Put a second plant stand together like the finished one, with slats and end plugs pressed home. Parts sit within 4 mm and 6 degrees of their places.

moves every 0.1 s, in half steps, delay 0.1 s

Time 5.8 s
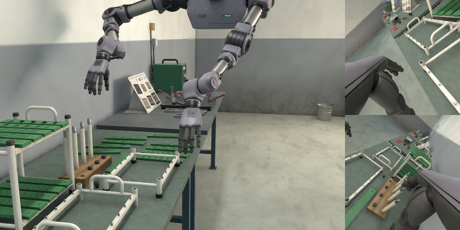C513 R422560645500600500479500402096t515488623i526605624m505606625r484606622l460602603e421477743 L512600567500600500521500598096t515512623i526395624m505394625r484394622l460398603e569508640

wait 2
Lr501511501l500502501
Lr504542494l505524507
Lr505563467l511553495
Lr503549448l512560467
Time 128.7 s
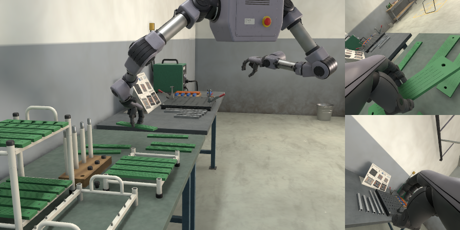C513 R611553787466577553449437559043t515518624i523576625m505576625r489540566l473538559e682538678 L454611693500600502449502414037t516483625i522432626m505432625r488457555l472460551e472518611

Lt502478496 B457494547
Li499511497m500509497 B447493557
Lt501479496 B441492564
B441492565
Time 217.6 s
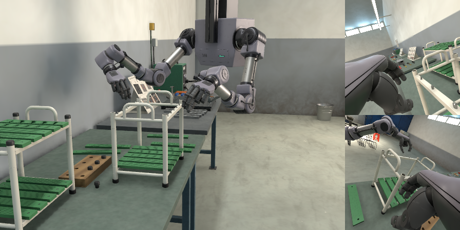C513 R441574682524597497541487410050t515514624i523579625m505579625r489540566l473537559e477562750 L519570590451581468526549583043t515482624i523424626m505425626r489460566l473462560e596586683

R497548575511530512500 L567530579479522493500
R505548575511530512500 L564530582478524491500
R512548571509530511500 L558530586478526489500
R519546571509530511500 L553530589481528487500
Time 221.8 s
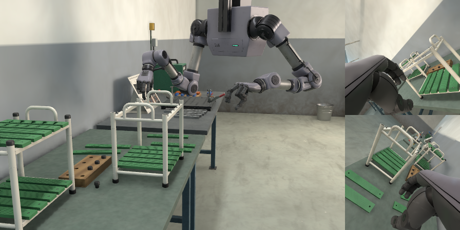C513 R474578713499600499480499402050t515514624i523579625m505579625r489540566l473537559e534575775 L572573630448578465570563534043t515482624i523424626m505425626r489460566l473462560e684557699

B475562498
B475561498
B477557499
B480551499
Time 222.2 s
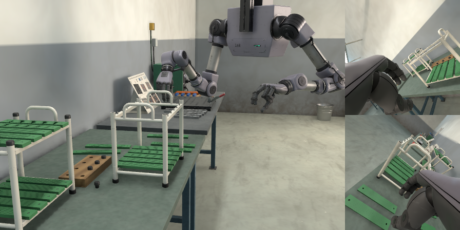C513 R500579702499600499480499402050t515514624i523579625m505579625r489540566l473537559e559575764 L598573618447578465570563534043t515482624i523424626m505425626r489460566l473462560e709557687

B483543499
B486536499
B490525499
B494513499
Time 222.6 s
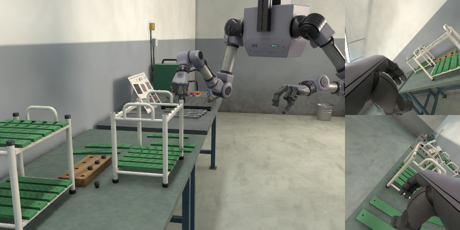C513 R517579694499600499480499402050t515514624i523579625m505579625r489540566l473537559e575575757 L615573610447578466571562534043t515482624i523424626m505425626r489460566l473462560e725557679

hold
hold
hold
hold
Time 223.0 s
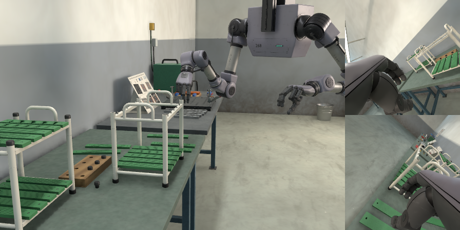C513 R519578694499600499479499402050t515514624i523579625m505579625r489540566l473537559e575575757 L616573610447578466570563534043t515482624i523424626m505425626r489460566l473462560e725557679

hold
hold
R500530500
R500562500
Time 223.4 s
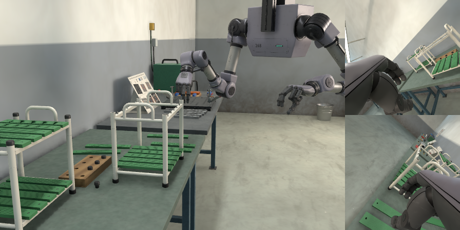C513 R519579693499600499479499402050t515514624i523579625m505579625r489540566l473537559e576575758 L616573610447578466570563534043t515482624i523424626m505425626r489460566l473462560e725557679

R500590500
R498604499
R498610499
R500612500
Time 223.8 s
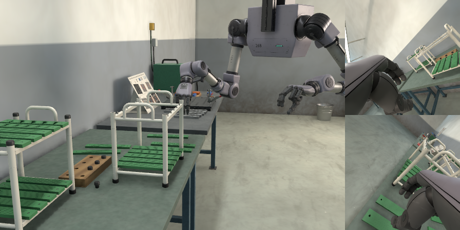C513 R518598693500600499480499402050t515514624i523579625m505579625r489540566l473537559e584577762 L616573610447578466570563534043t515482624i523424626m505425626r489460566l473462560e725557679

R499612502
R497608501
R498596499
R500572500
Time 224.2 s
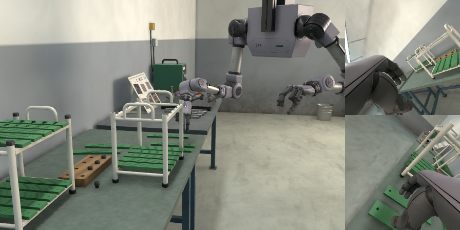C513 R518621693500600499480499402050t515514624i523579625m505579625r489540566l473537559e587577763 L616573610447578466570563534043t515482624i523424626m505425626r489460566l473462560e725557679

R500540500
hold
hold
hold
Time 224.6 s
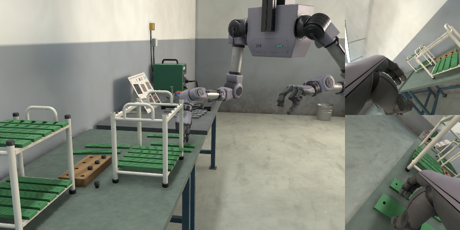C513 R518629693499600499479499402050t515514624i523579625m505579625r489540566l473537559e587577763 L616573610447578466570563534043t515482624i523424626m505425626r489460566l473462560e725557679

hold
hold
hold
R498498499
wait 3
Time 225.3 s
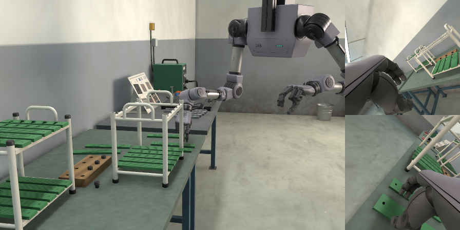C513 R518628693499600499479499402050t515514624i523579625m505579625r489540566l473537559e587577763 L616573610447578466570563533043t515482624i523424626m505425626r489460566l473462560e725557679

R504516501
R508532501
R508536501501502498500
R504530501
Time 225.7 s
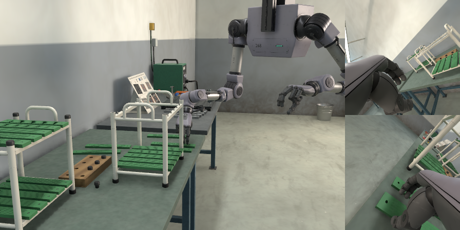C513 R519634693500600499479499402050t515514624i523579625m505579625r489540566l473537559e588577763 L616573610447578466571562534043t515482624i523424626m505425626r489460566l473462560e725557679

R500526500
R500522500
R502514501
hold
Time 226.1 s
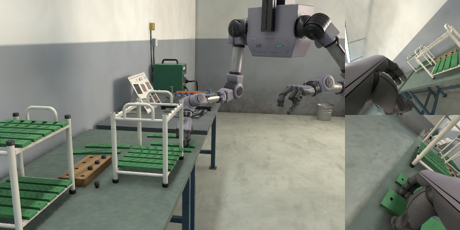C513 R519637693500600499479499402050t515513624i523579625m505579625r489540566l473537559e588577762 L616573610447578466570563533043t515482624i523424626m505425626r489460566l473462560e725557679

hold
Rt500504500i500497500m500497500
Rt500506500i500495500m500495500
hold
Ri500495500m500495500
Ri500495500m500495500
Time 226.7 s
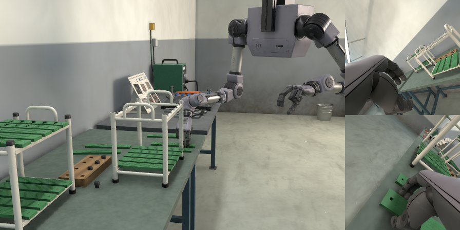C513 R519637693500600500478500402045t515515624i523576625m505574625r489540566l473537559e588577762 L616573610447578466570563534043t515482624i523424626m505425626r489460566l473462560e725557679

Rt500505500i500495500m500495500
Ri500495500m500495500
Rt500501500i499495500m500501500
Ri499495500m500501500
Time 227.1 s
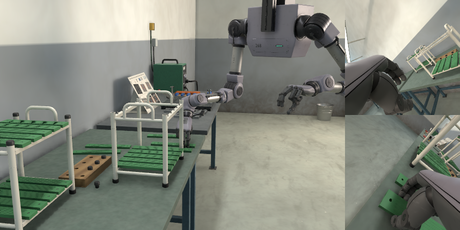C513 R519637693500600499479499402040t515515624i523571625m505570626r489540566l473537559e588577762 L616573610447578466570563534043t515482624i523424626m505425626r489460566l473462560e725557679

Ri499494500
Ri500499500m500499500
Rt501516498i499493498m500493498r500500499l500500499
Rt502530493i499487496m500487495r500500497l500500498
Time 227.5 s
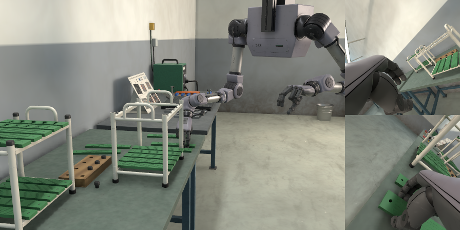C513 R519637693500600499478499402039t515515624i522569626m505570625r489540566l473537559e588577762 L616573609447578466570563533043t515482624i523424626m505425626r489460566l473462560e725557679

Rt503540488i499481494m500484493l500500497
R502506501t503538488r500500497
R502502501t504538488i498481494m500483494r500500497l500500498
R502496501l500500498
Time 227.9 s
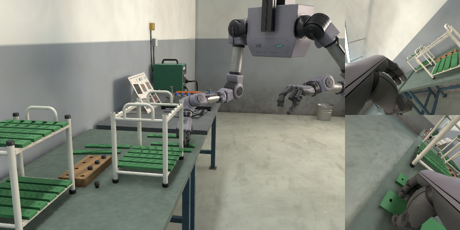C513 R519637693500600499478499402036t515518624i522568625m505569625r489540562l473537556e588577762 L616573610447578466570563534043t515482624i523424626m505425626r489460566l473462560e725557679

R502488501r500500497l500500498
R500480500
R498474499m500483493r500501497l500501498
R500474500
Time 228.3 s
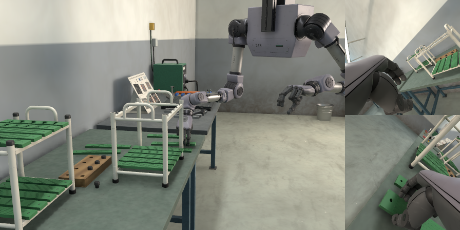C513 R519634693500600499479499402036t515518624i522568625m505569625r489540559l473538554e588577763 L616573610447578466570563534043t515482624i523424626m505425626r489460566l473462560e725557679

R500476500
R500482500r500501499l500501498
hold
hold
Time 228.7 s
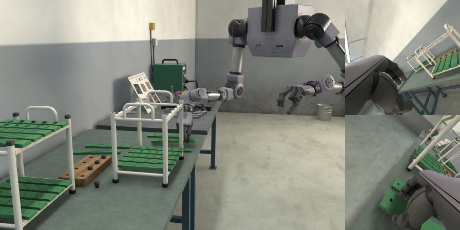C513 R519630693500600499478499402036t515518624i522568625m505569625r488542557l472539551e588577763 L616573610447578466570563533043t515482624i523424626m505425626r489460566l473462560e725557679

Rr500501499l500501499
hold
R494492498500502500500
R487480494499506502500
R478464489501512503500
R471452484502516501500
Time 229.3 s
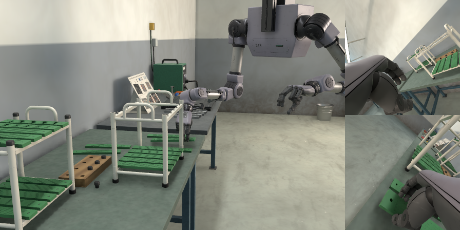C513 R517627693499600499476499403036t515518624i522568625m505569625r488543556l472540550e587577762 L616573610447578466570563534043t515482624i523424626m505425626r489460566l473462560e725557679

R464442480502520501500
R455430477501524503500
R452422474501528503500
R449416471501530503500
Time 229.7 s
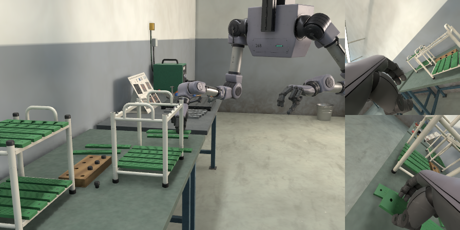C513 R509614688499600500460500408036t515518624i522568625m505569625r488543556l472540550e583576754 L616573610447578466570563534043t515482624i523424626m505425626r489460566l473462560e725557679

R449416471501530503500
R446414472503530503500
R446412472503530503500
R447412470503532503500
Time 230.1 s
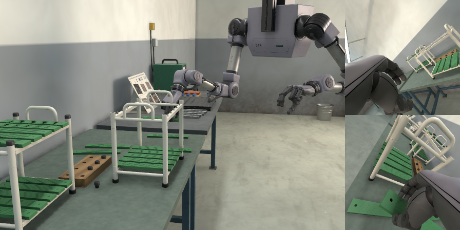C513 R498596682498600502441500419036t515518624i522568625m505569625r488543556l472540550e575573742 L616573610447578466570563534043t515482624i523424626m505425626r489460566l473462560e725557679

R447414470503532503500
R449414471501530503500
R448416472501528504500
R448414472503530505500
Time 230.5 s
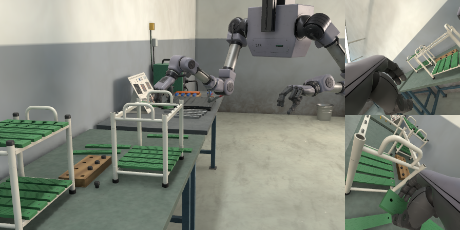C513 R487578676497600503424500435036t515518624i522568625m505569625r488543556l472540550e565565728 L616573610447578466570563534043t515482624i523424626m505425626r489460566l473462560e725557679

R448416472503530503500
R447414470503530503500
R450420473503528503500
R459432478501524503500
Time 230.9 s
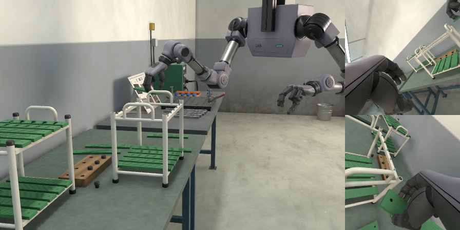C513 R476560670496600506412499453036t515518624i522568625m505569625r488543556l472540550e555552715 L616573610447578466570563534043t515482624i523424626m505425626r489460566l473462560e725557679

R473454485501516503500
R488478492
R499496497
hold
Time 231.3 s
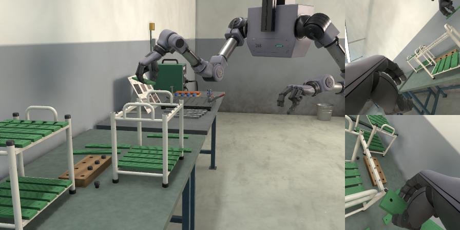C513 R471552668495600507408499462036t515518624i522568625m505569625r488543556l472540550e552547712 L616573609447578466570563533043t515482624i523424626m505425626r489460566l473462560e725557679

hold
B500498502
B498492508
B494484518
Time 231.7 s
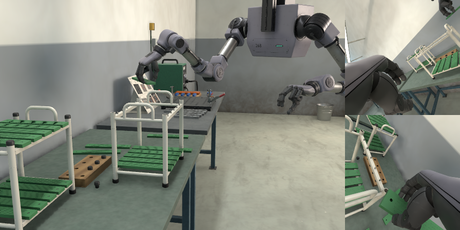C513 R471552667495600507408498461036t515518624i522568625m505569625r488543556l472540550e551547712 L616573610447578465570563534043t515482624i523424626m505425626r489460566l473462560e725557681

B491476528
B489469536
B487461545
B485454552
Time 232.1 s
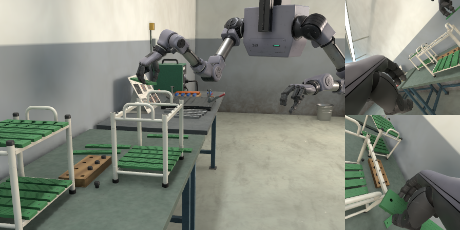C513 R472552663495600507412498453036t515518624i522568625m505569625r488543556l472540550e548547715 L622573619451578461567563540043t515482624i523424626m505425626r489460566l473462560e724557702

B483447560
B482443564
B481438570
B481435574
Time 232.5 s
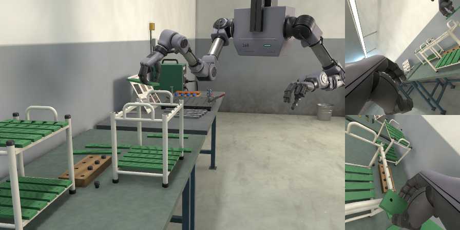C513 R476552656493600506422498438036t515518624i522568625m505569625r488543556l472540550e540547721 L631573639458578453559563551043t515482624i523424626m505425626r489460566l473462560e716557740

B480433576
B480432577
B480432578
B480433577
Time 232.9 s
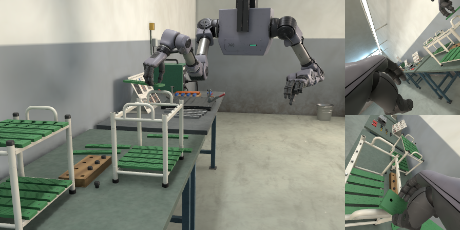C513 R482552647492600504438499422036t515518624i522568625m505569625r488543556l472540550e530547725 L637573666470578445546562563043t515482624i523424626m505425626r489460566l473462560e697557784

Rt505538488 B480433576
B481436573
B482440568
R501498496 B483445563
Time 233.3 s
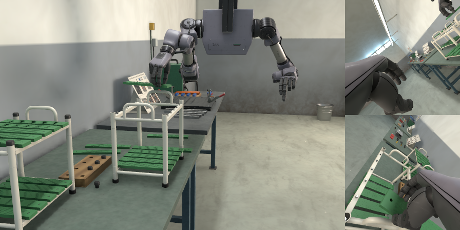C513 R489552640491600503456499410036t515518624i522568625m505569625r488543556l472540550e520547726 L637573692483578440531563572043t515482624i523424626m505425626r489460566l473462560e670557820

B484450557
B486457549
B488465541
B491472532
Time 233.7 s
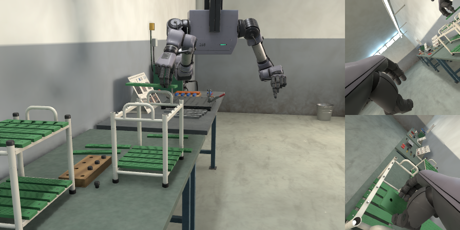C513 R496552636491600501471498404036t515518624i522568625m505569625r488543556l472540550e513547726 L633573711493578438519563576043t515482624i523424626m505425626r489460566l473462560e647557841

B493480523
B496488514
hold
hold
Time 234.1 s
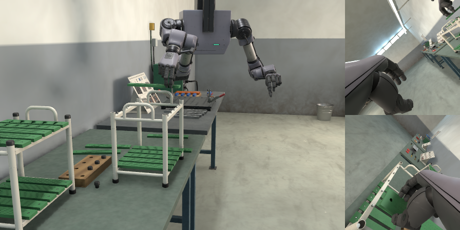C513 R498552634491600500477498403036t515518624i522568625m505569625r488543556l472540550e510547726 L630573718497578437514563577043t515482624i523424626m505425626r489460566l473462560e639557847

hold
hold
hold
hold
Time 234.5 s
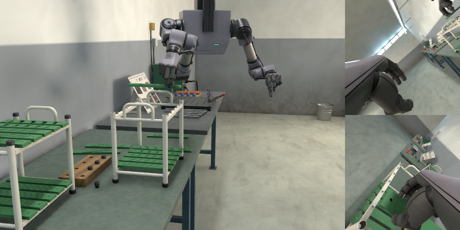C513 R498552634491600500477498403036t515518624i522568625m505569625r488543556l472540550e510547726 L631573718497578437514563577043t515482624i523424626m505425626r489460566l473462560e639557847

R510504495500498500500
R520512492503498499500
R517528493
R505540497
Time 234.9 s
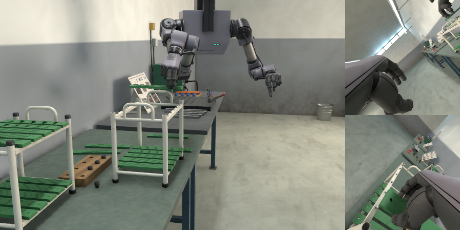C513 R501555633492600501478500402036t515518624i522568625m505569625r488543556l472540550e512547726 L631573718497578437514563577043t515482624i523424626m505425626r489460566l473462560e639557847

R500548500
R500546500
R500544500
R500540500
